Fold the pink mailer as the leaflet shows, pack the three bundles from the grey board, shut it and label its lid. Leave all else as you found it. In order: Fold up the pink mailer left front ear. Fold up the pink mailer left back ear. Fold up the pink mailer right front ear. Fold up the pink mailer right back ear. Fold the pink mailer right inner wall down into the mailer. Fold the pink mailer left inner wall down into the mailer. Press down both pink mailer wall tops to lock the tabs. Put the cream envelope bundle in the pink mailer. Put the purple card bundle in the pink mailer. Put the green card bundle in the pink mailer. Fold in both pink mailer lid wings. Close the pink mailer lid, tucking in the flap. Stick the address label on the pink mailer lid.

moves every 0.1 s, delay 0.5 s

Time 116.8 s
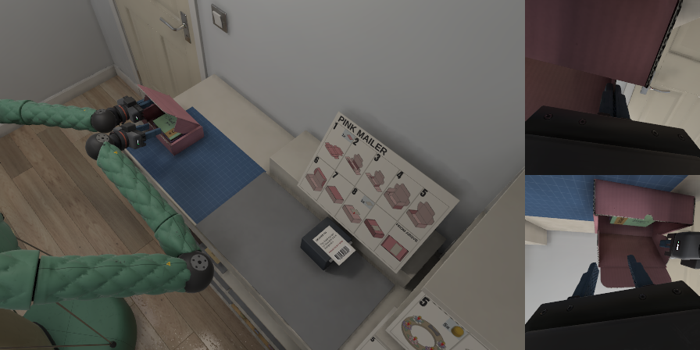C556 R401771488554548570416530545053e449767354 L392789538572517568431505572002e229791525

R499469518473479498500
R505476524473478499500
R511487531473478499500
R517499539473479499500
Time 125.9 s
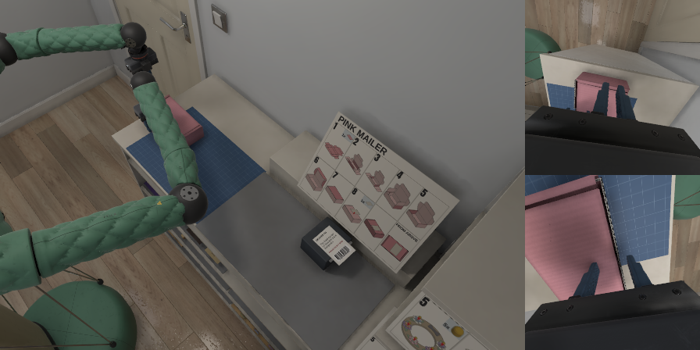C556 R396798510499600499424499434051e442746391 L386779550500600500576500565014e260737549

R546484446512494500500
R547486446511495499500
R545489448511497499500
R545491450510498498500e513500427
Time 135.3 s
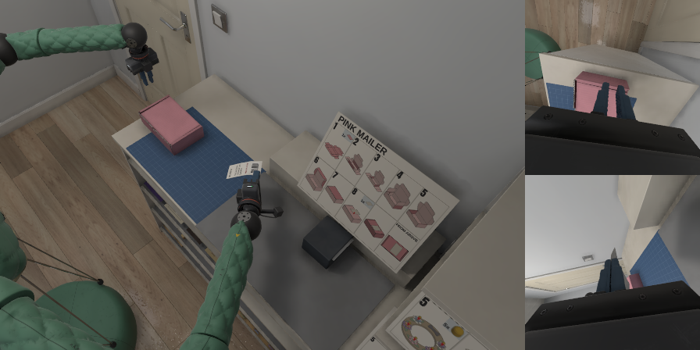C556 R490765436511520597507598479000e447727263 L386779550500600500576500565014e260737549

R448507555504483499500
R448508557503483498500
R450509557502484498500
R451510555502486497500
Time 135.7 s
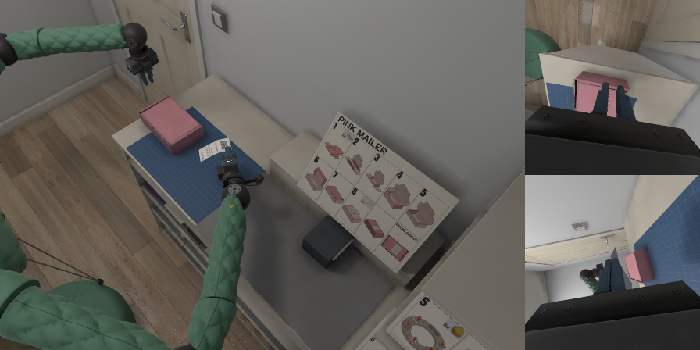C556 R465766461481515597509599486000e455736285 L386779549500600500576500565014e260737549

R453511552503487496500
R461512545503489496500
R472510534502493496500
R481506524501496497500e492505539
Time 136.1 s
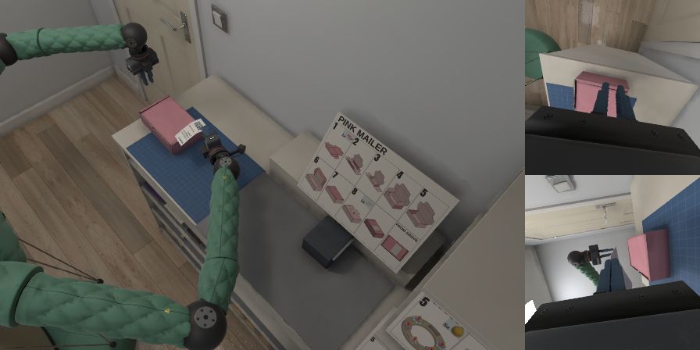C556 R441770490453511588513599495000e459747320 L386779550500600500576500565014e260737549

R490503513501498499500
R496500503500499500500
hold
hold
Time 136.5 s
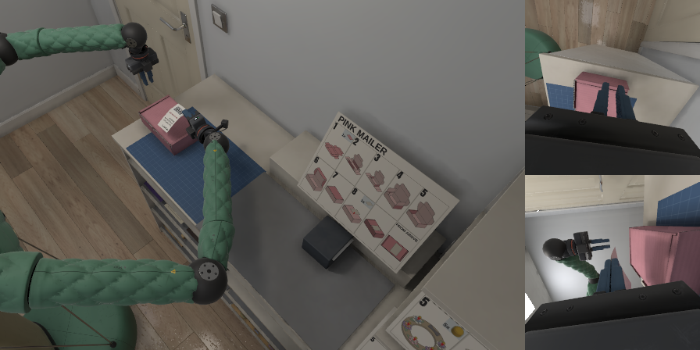C556 R423776512438511578519598502000e456753345 L386779550500600500576500565014e260737549

hold
R500499499
hold
R501499497
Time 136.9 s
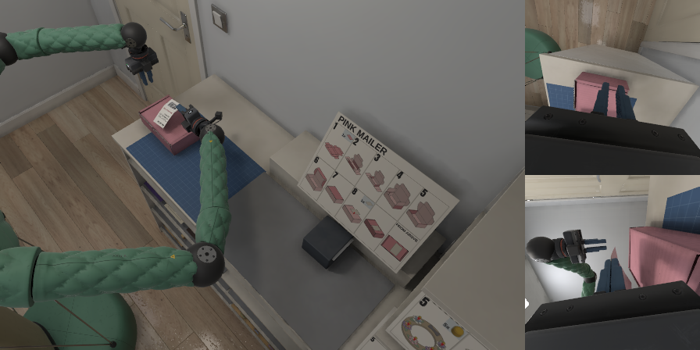C556 R418778518436511576521598503000e455753350 L386779550500600500576500565014e260737549

R502499496
hold
hold
hold
R500503499 L504500488
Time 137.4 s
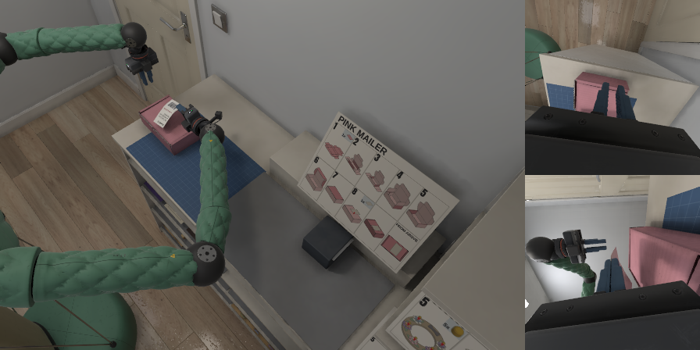C556 R419778518436511576521598503000e455753350 L386779550500600500576500566014e260737549

R500508499 L509502476
R501513499 L514504464
R501516501 L516504457
R502517502 L517505455e527507495
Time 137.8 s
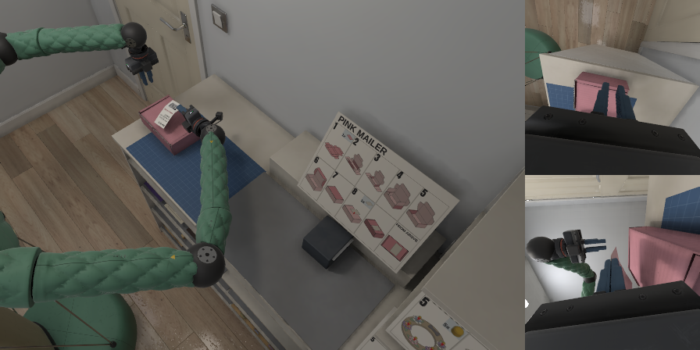C556 R419778517436511576521598503000e455753349 L386779550500600500576500565014e260737549

R503516502 L517506455
R502512501 L518508453500499500500
R502507501 L518511455
L516521465
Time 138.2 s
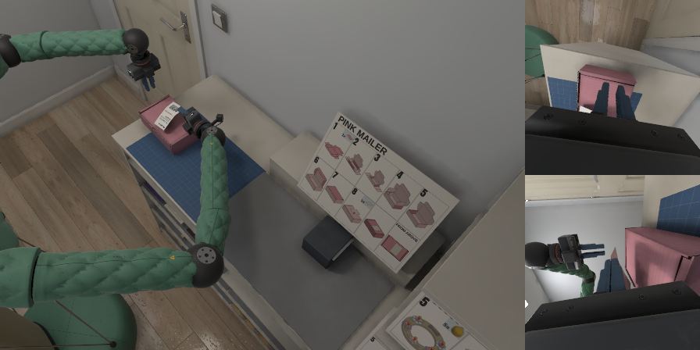C556 R420783517436511576521598503000e454757350 L390781538500600500576500565014e266740548

L514532474
L507527486
L502517494
L499509500
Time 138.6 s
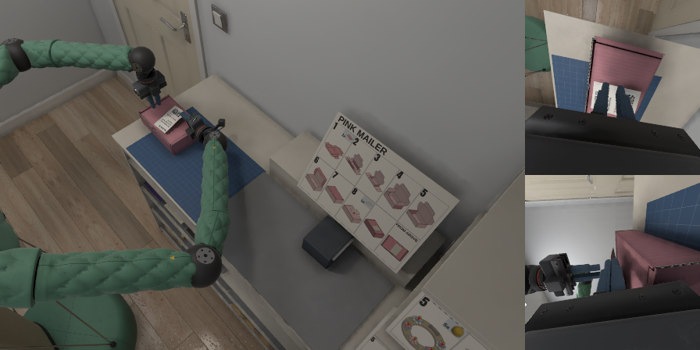C556 R421790519436511576521598503000e452761352 L398785518500600500575500566014e277743545

L499506500
R499499499
hold
hold
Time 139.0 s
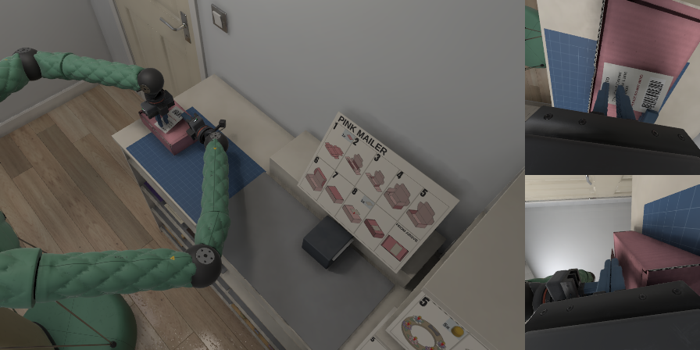C556 R421791519436511576520598503000e452761352 L403796509500600500575500566014e281750542

hold
hold
hold
R499498499
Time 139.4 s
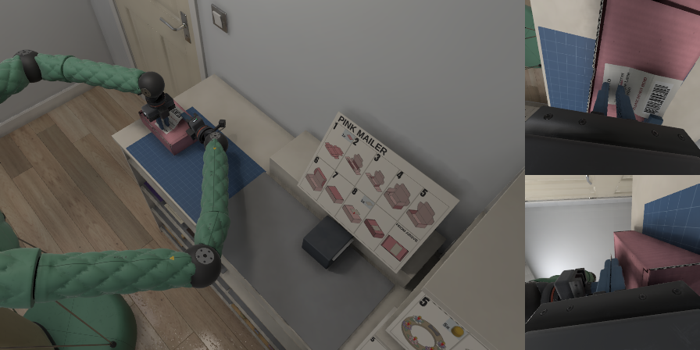C556 R421791519436511576521598503000e452761352 L403798509500600500575500566014e281750542

hold
R498498500
hold
hold
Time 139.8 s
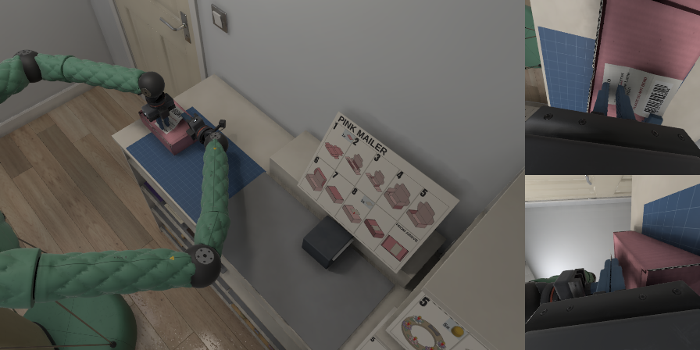C556 R421791519436511576521598503000e452761352 L403798509500600500575500566014e281750542

R499498500500500500514
R499498500500500500510
hold
hold
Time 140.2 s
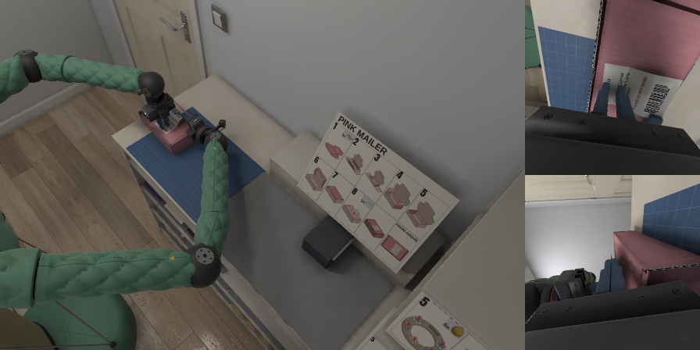C556 R421791519436511576521598503000e452761352 L403798509500600500575500566014e281750542

R499499499
hold
R502498496
R508497490
R515496483 L499497500
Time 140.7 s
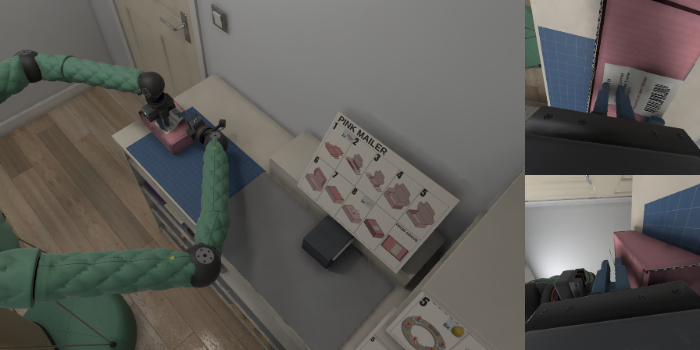C556 R421791519436511576521598503010e452761352 L403798509500600500575500566014e281750542

R520495476 L500489500
R522494472e504495483 L507484505e511491500
R523493471 L518486515
R519494476 L522496520
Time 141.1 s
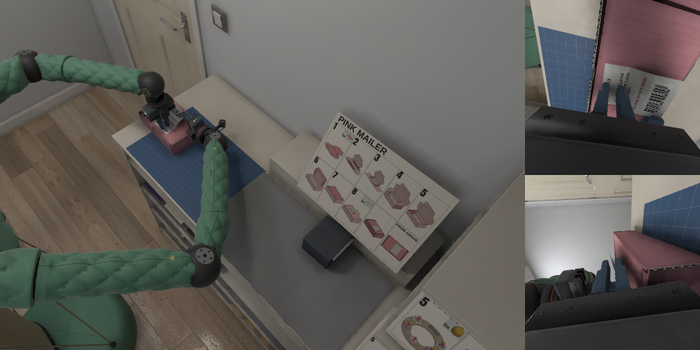C556 R421790518436511576521598503010e452761350 L403798509500600500575500566014e281750542

R515497482 L520508518
R509498489 L514514514
R502498496 L504512505
L498507501
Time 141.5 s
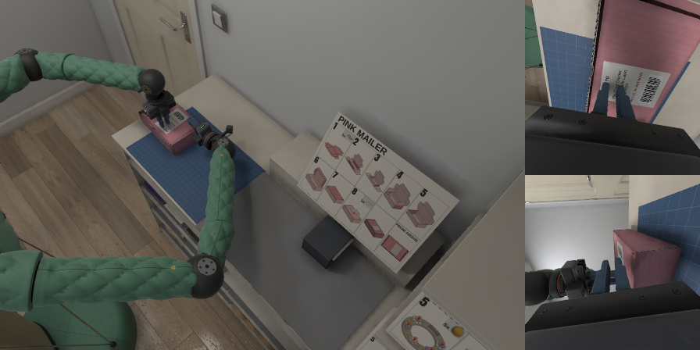C556 R431789507436511576520598503010e455758339 L406794512500600500575500566014e285747542

L497506500
L498503500
L498497499
L498489499
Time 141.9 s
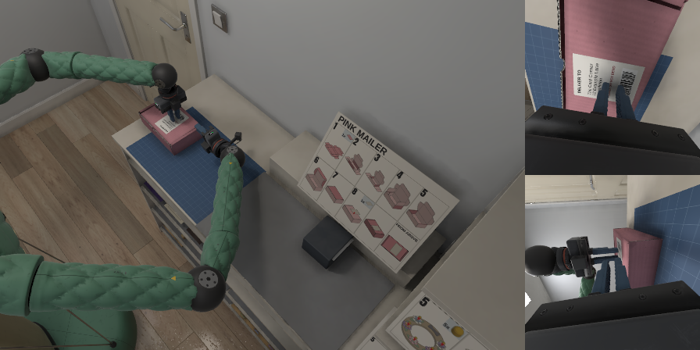C556 R437788501436511576520598503010e456757335 L413797518499600500575501566014e289748541

L498480499
L498480499
hold
hold
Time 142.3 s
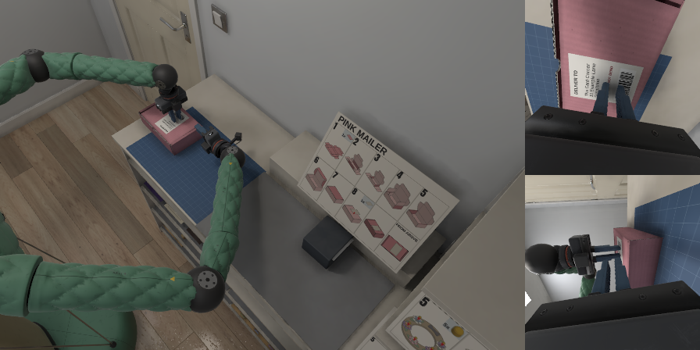C556 R437788500436511576521598503010e456757335 L414797518500600500575499566014e289748540

hold
hold
hold
L498498500
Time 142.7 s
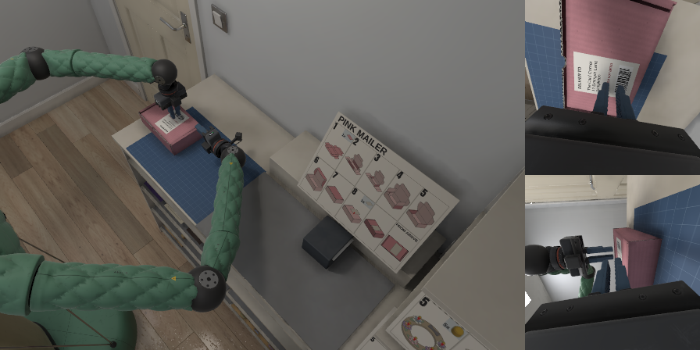C556 R437788500436511576520598503010e456757335 L414791518500600500575500566014e289746541

R498499500 L497498500
L497498501
hold
hold
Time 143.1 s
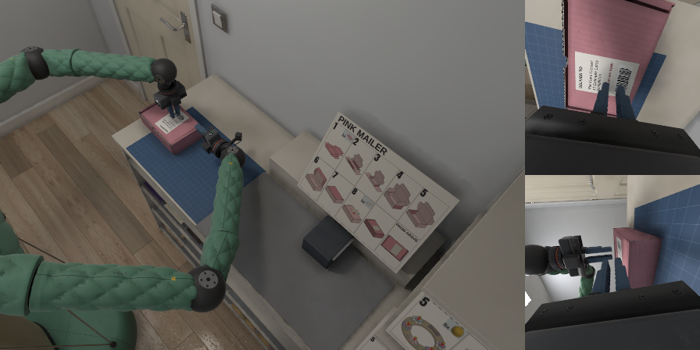C556 R437788500436511576520598503010e456757335 L414792518500600500575500566014e289746541

hold
R507479491500500499540 L490493505500500500540
R516461482500500499540 L479487512500500500540
R519454478500500500540 L468481518500500499540e475492509
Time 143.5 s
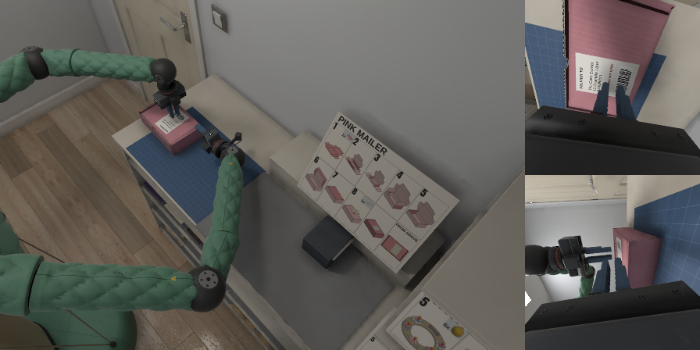C556 R437788500436511576520598503010e456757335 L413791518500600500575500566014e289746541

R515457480500500500540 L460477522500500500540e468488511
R508473489500500500520 L457476525500500500531
R502491497 L458477525
L460477525
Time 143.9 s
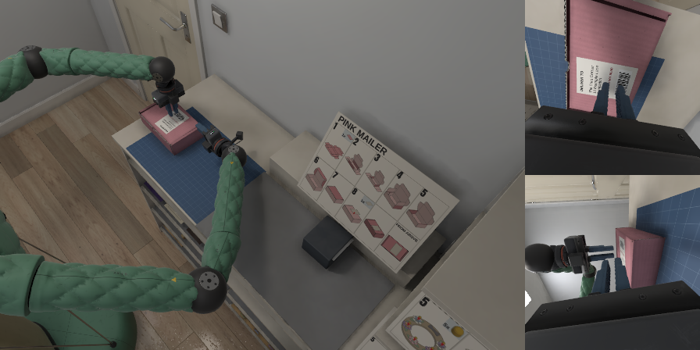C556 R440780497436512576521598503029e457753331 L409789521500600500575500566017e285745543

L462477524
L469482517
L477487510
L488493505
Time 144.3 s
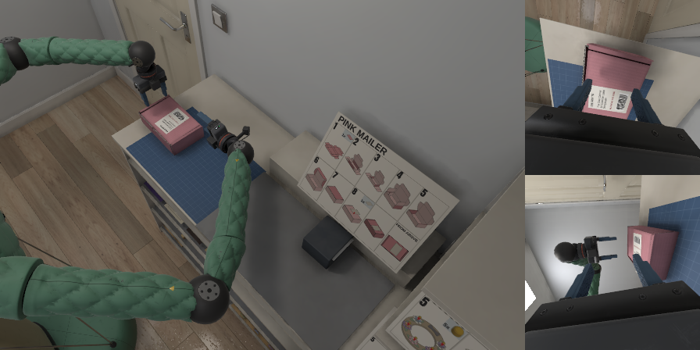C556 R444769491436512576521598503070e459746325 L391779532501600500575499566070e267739548

hold
hold
hold
L499498499
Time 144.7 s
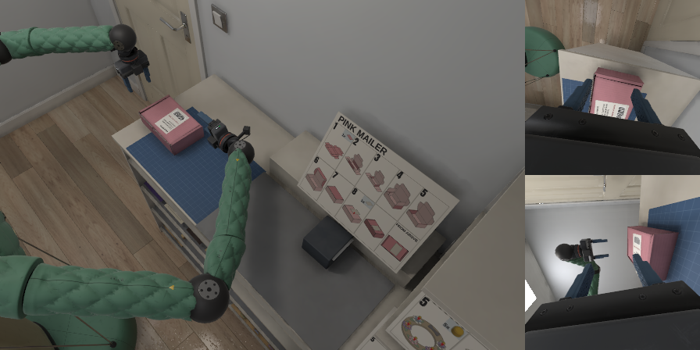C556 R445769492436511576521598503070e459747325 L378772540500600500575500566070e253735550

hold
R499497498 L499497498
hold
hold
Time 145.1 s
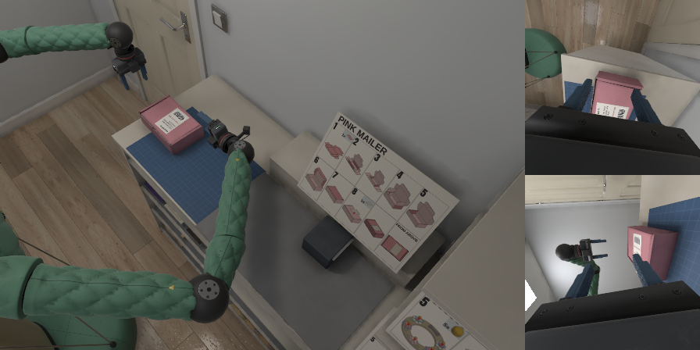C556 R445769492436511576521598503070e459747325 L377772541500600500575500566070e253735550

hold
hold
hold
hold
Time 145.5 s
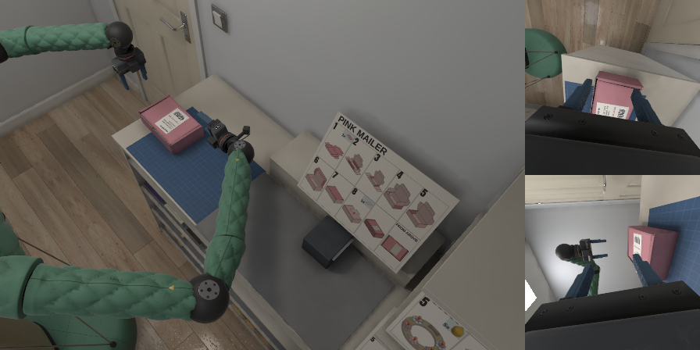C556 R445769491436511576521598503070e459746325 L377771541500600500575500566070e252735550

hold
hold
hold
hold
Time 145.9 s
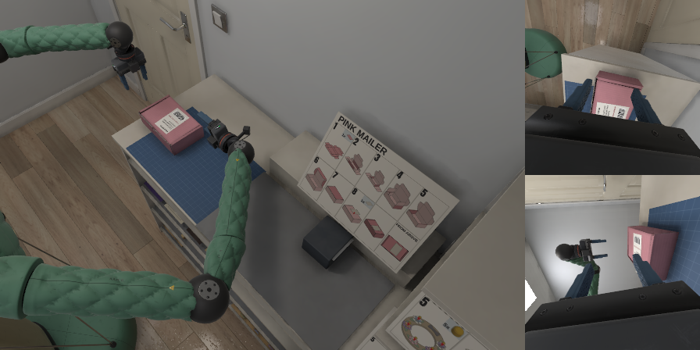C556 R445769492436511576521598503070e459746325 L377771541500600500575500566070e253735550

hold
hold
hold
hold
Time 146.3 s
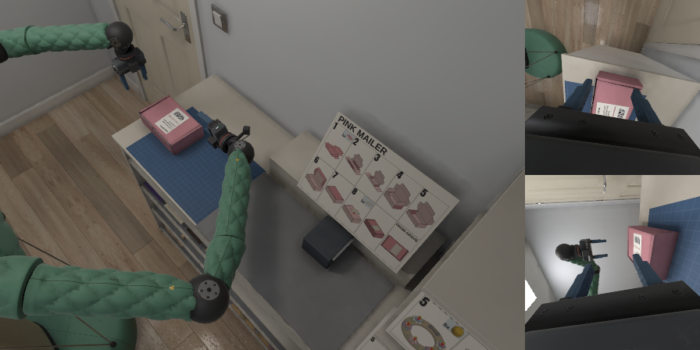C556 R445769491436511576521598503070e459746325 L377771541500600500575500566070e253735550

done
